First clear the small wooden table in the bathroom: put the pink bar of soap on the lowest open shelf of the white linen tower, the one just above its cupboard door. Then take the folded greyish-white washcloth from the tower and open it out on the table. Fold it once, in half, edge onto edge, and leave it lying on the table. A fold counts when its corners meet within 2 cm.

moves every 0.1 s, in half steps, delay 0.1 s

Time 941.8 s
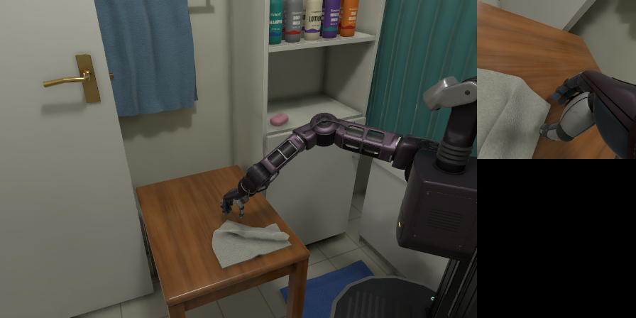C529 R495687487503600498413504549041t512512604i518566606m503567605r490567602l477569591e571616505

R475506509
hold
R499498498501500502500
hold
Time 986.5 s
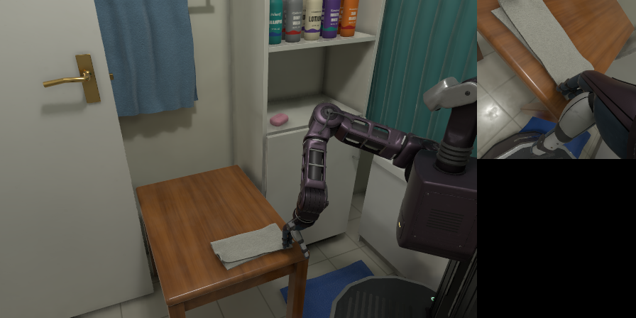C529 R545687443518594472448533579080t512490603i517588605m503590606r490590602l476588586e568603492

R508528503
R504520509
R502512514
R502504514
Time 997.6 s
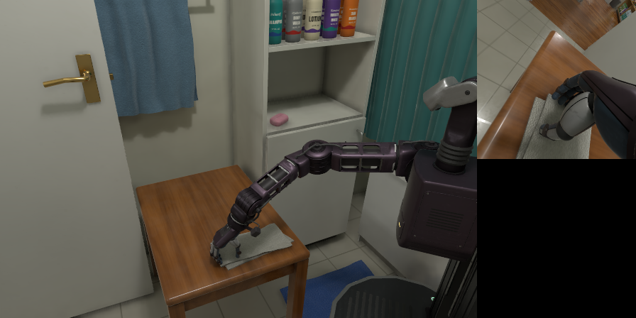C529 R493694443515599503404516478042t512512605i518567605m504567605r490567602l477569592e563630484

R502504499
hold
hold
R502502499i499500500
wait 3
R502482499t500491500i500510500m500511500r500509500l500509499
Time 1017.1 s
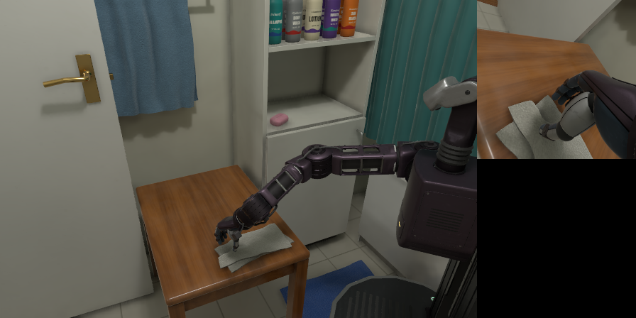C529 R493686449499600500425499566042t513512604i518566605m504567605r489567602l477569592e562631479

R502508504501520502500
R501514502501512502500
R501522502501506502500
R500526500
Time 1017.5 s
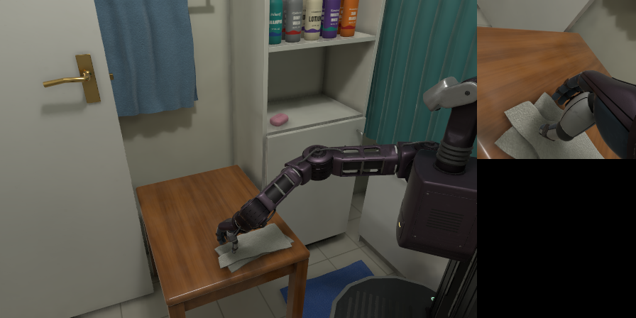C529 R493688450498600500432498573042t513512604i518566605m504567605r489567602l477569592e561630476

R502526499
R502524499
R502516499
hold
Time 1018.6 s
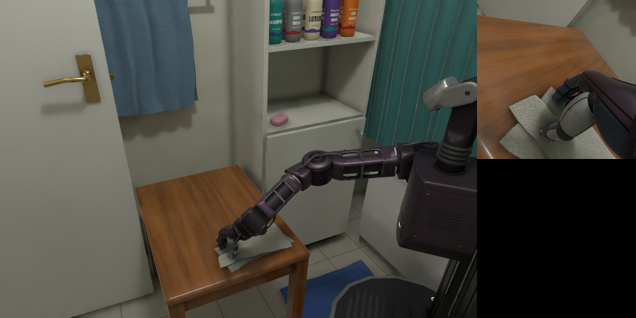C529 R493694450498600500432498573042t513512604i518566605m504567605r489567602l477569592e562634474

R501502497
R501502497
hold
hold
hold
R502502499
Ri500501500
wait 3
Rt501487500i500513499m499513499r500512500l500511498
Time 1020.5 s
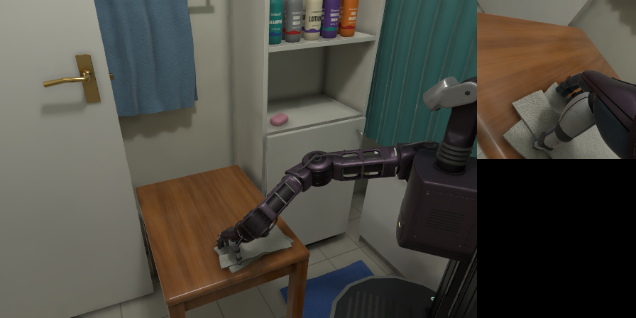C529 R494695448498600500432498573072t513498605i518582605m503583605r489576602l477577591e562634474

Rt500512501i500493501r500499500
Rt500508500i500494500m500496500r500498500l500499501
R502502499t500503500i500496500r500497500l500498501
Rt500499499i500498499r500497500l500497501
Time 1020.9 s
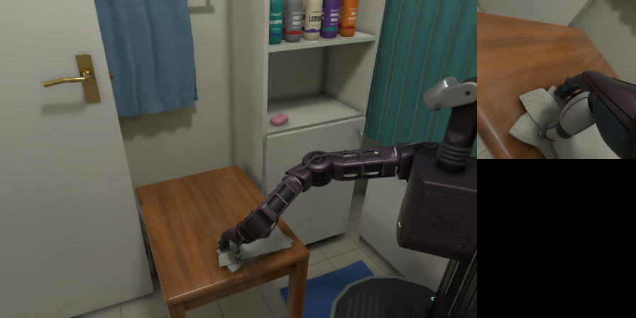C529 R495695447498600500432498573053t513510605i518575606m503578605r489575602l477577591e562634474

Rm500498500r500496500l500496500
Rm500497500r500496500l500496500
Ri500498500m500496500r500496500l500499500
R497500503t500496501i500501501m500500501r500502500l500502500
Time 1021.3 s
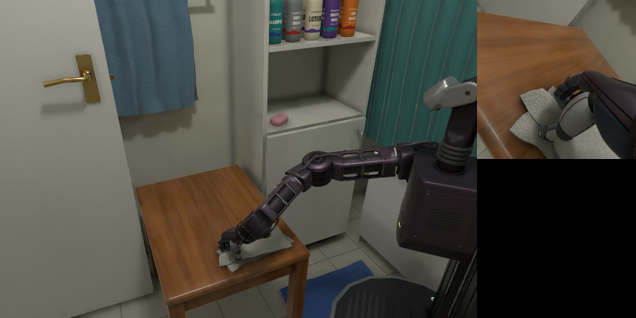C529 R495695447497600500432498573053t513509605i518574605m503576605r489570602l477572592e562634474

R494500507t500489501i500507501m500506501r500510501l500506498
R492500510501500502500t500486499i500511500m500510500r500513500l500512496
R492502510t500488498i500510499m500510499r500512499
R492502510503500501500t500494499i500508499m500507500r500508499
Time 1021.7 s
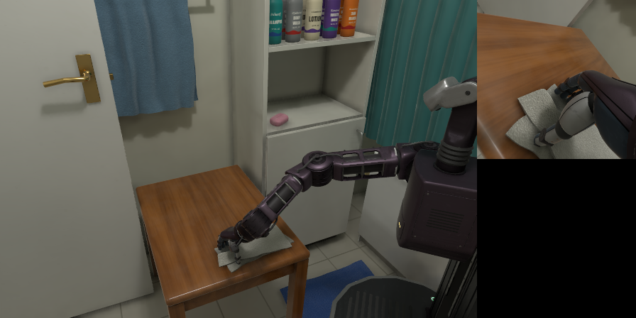C529 R494695449497600501432497573072t513497605i518582606m503582605r489580603l477582589e562634474

R491500509503500501500i500506499m500505500l500502499
R491500509
R492500510
R492500510t500502501r500496500l500498501
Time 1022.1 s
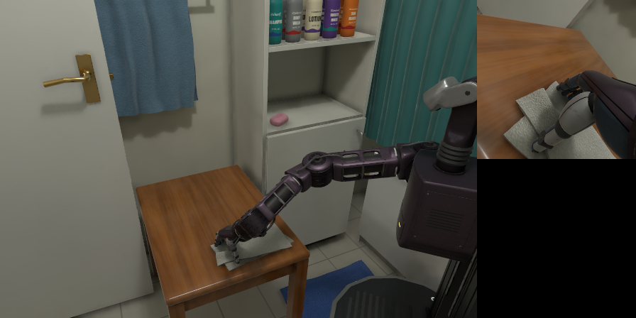C529 R492695451496600502432496573080t513493604i518588605m503588605r489586602l476585587e562634474

R492502510t500507502i500497501m500499500
R493502508t500512502i500495501m500497500l500498501
R493502508t500513502i500494501m500497500
R494502507m500498500
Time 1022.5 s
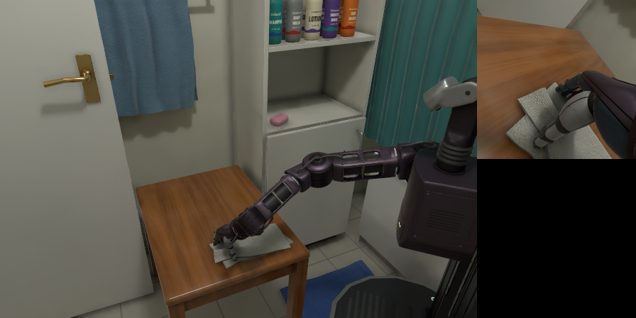C529 R490695453496600502432496573072t513499606i518583606m503585605r489583602l476583588e562635473

Rt500504500r500499500l500499500
Rt500499499i500503499m500501500
Rt500498499m500501500r500498500l500499501
Rt500497499
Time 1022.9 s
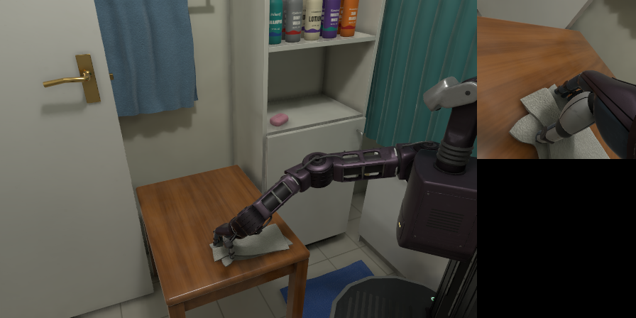C529 R489695453496600502432496573066t512503606i518580607m503583605r489581602l476582589e562635473

R502490499t500497499i500504499l500499501
R502472499t500497500r500499500
R499462498500496500500r500499500l500499501
R498464496499486498500
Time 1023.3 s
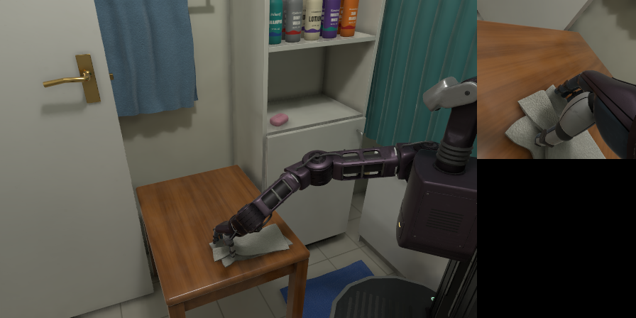C529 R489692453496600502432496573070t512499605i518582607m503584605r489580602l476581589e561633474

R497474493498472496500t500494499i500504499m500502500r500505500l500505498
R493482490498458496500e504500533
R494492492498468496500r500505500e504508523
Re502508510
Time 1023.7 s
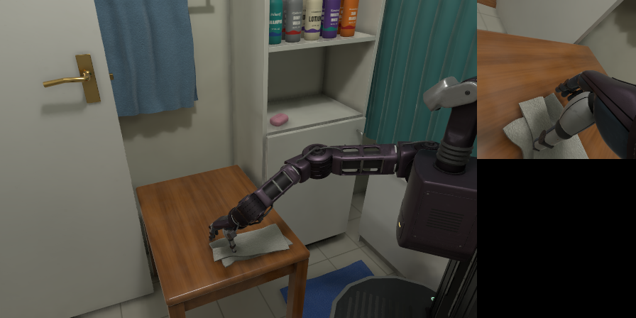C529 R488688452498600501418498558078t512494605i518585606m503586605r489584602l477584588e562630479

R502498499500498500500
R502498499
hold
hold
hold
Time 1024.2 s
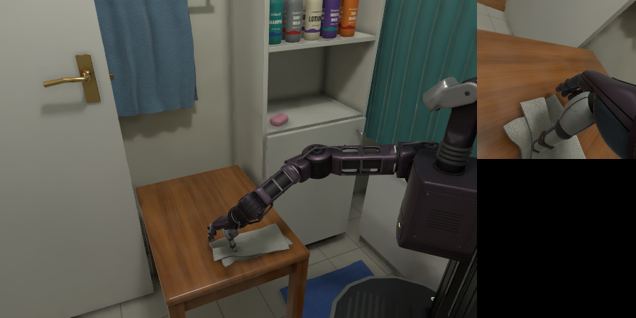C529 R488688452499600500417499555080t512493604i518586605m503586605r489586602l477584588e562631480

R502498499t501499500i499501500m500492500r500497500
Rt500498499i497502499m500474493r500482498l501491503
Rt500497499i496503499m501458475r501455482l504466501
Rt500497499m502462464r502453461l506451481
Ri498503499m501480470r502472458l504462460
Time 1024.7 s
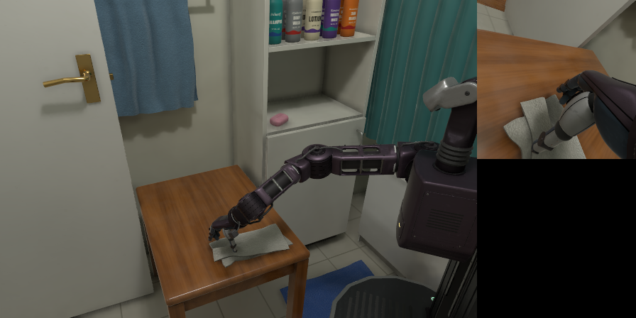C529 R488687452499600500417499555067t512492604i515586605m504557596r489562598l478570593e562631480

Rl502486465
Rm500498494l500500481
Rm500499495l500500496
R499500498500496500500t500513501i499493501r501500499l500500497
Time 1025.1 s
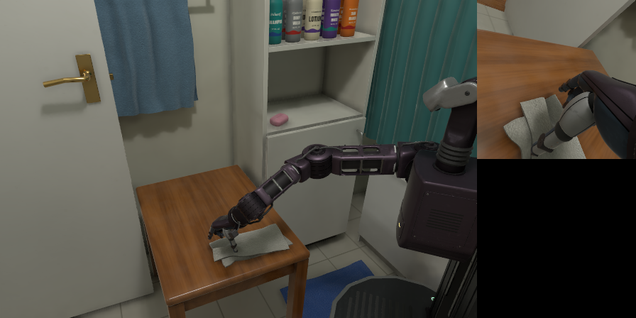C529 R488687452499600500417499555061t512490603i513589604m505537566r491534557l482533553e562631480

R498500496499488498500t500516501i499488501
R496500495499478494500t500514501i500488501r500500499
R493500494499472492500t500512500i500491499e503510507
R491502495498466490500t500513500i500491500e502518505
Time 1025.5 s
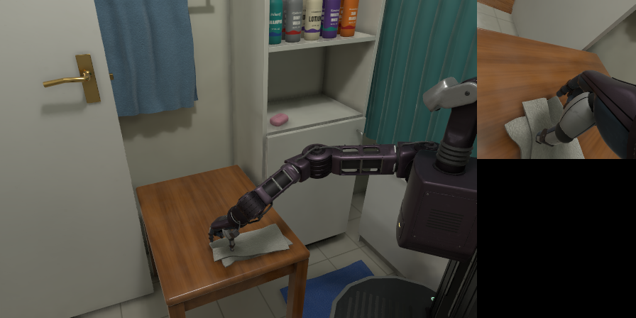C529 R488688451502600500412501547038t513505605i512576606m505536562r492534556l482533550e562632481

R493504494498464490500t500506500i500489500
R493502494498464490500t500503500i500490500
R492502493498464490500t500501500i500495500
R491502491498464490500t500502500i500497500
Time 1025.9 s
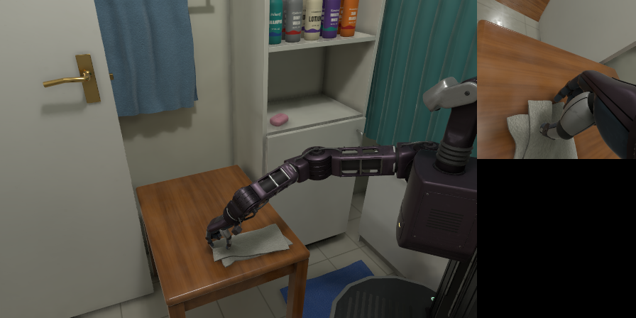C529 R486688451508600500404508527024t513514605i512565606m505536562r491534555l482533550e562633481

R492502493499464492500t500501500i500497500
R493502494499466492500t501506499i501491499m500500499r500500499l501500499
R493502494499470492500t500502500i500499500m500501500r501500500l501500500
R495502494499474492500r500500501
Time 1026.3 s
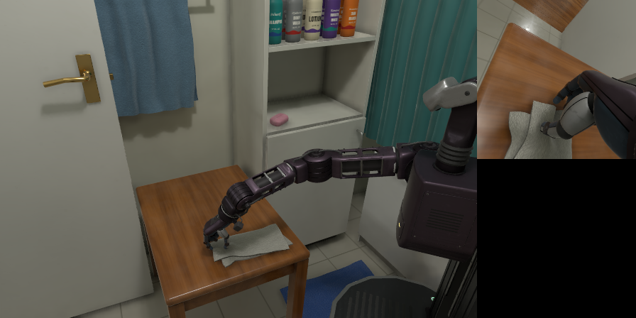C529 R485689449514599501401514503019t513516604i513560605m505536562r491534555l482533550e562634478

R496502495499478494500m500500501
R497500497498484496500
R498500496499490498500
Rr500500499
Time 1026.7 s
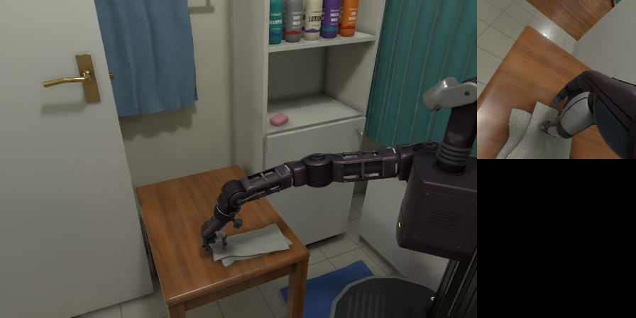C529 R484689448519598502403519487019t513517605i513561606m505536563r492534556l483533550e561635472

hold
hold
hold
R499510498501504502500
R499520498501506502500
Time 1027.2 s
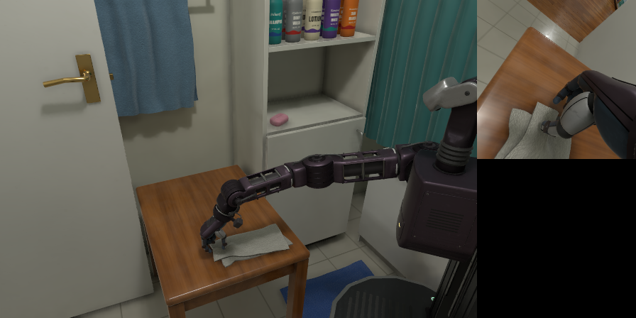C529 R484690448519598503403519486019t513517605i513561606m505536563r492534555l483533550e561635472

R500526496501506502500
R500524496500506504500
R499516498
hold
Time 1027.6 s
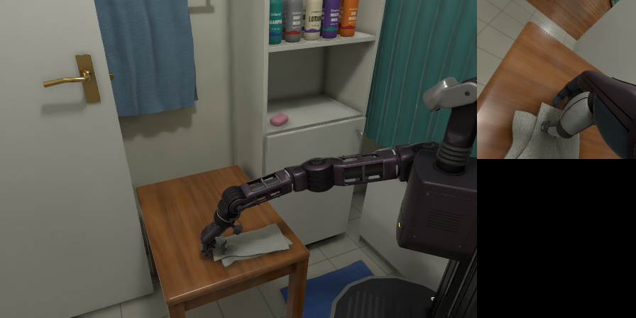C529 R483694448517599502402517490019t513517605i513561606m505536563r492534555l483533550e562637470

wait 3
R502500499
R502502499
R502504499
R502504499
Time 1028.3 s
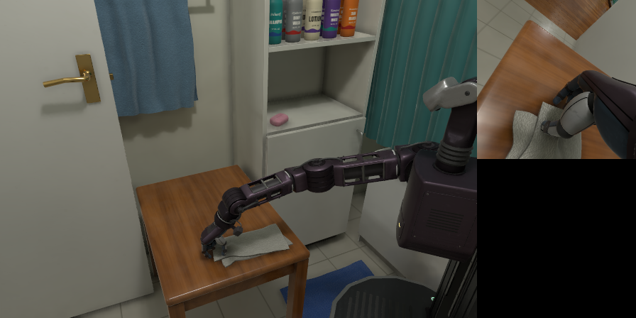C529 R483695448517599502402517490019t513517605i513561606m505536563r492534555l483533550e562638471

R502504499
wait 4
Rt500506500i500495500
hold
Rt500506500i500494500
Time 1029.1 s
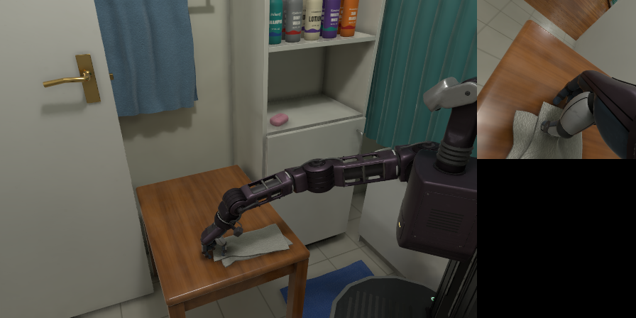C529 R483696448516599502402516490018t513518605i513561606m505536563r492534555l483533550e562638471

R502502499t500506500i500494500
Ri500494500
Rt500507500i500493500
Rt500508499i501493500
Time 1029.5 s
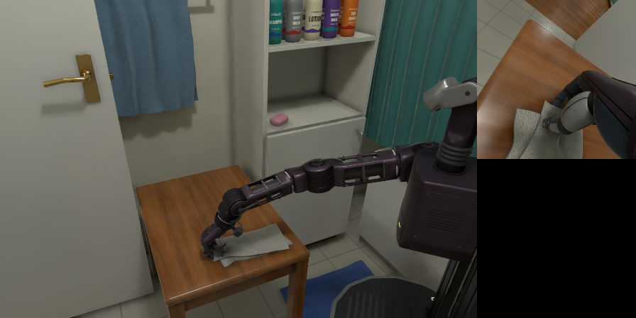C529 R483696448517599502402517490010t512522605i513554606m505536562r492534555l483533550e562638471

R502502499t500509499i501493500
Rt501504499i501493499
Rt501503499i501492499
Ri501493498
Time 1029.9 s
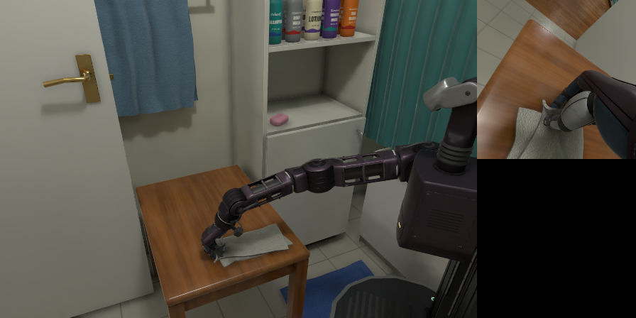C529 R484696448517599502402517490003t512525606i514547606m505536562r492534555l483533550e562638471

Ri501494498
R500502500t501508499
Rt501514497i501493497m500500498r500500499l500500498
R500504500t502518495i502489495m500500497r500500497
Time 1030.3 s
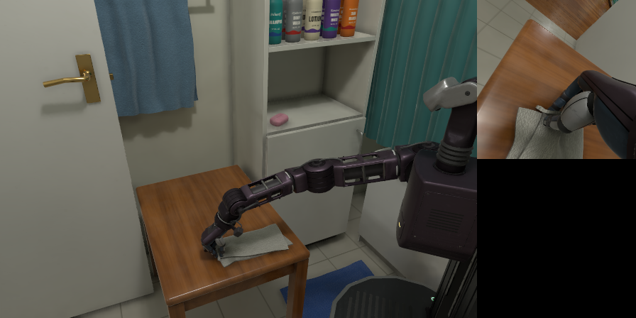C529 R484696448517599502402517490001t512525605i515540604m505536562r492534555l483533550e562638471

Rt502519495i502488495l500500498
Rm500500497r500500498l501500498
R500502500r500500498
Rt502519494i502487494m501500497r500500498l501500498
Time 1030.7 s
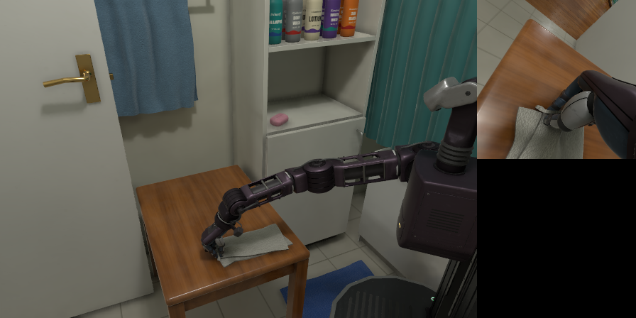C529 R484696448517599502402517490000t512526606i515540605m505536559r492534552l483533547e562638470

R500504500500500500500r500500498l500500498
Rm500500497r500500498l500500498
Rr500500498l500500498
R500498500m500500498r500501498
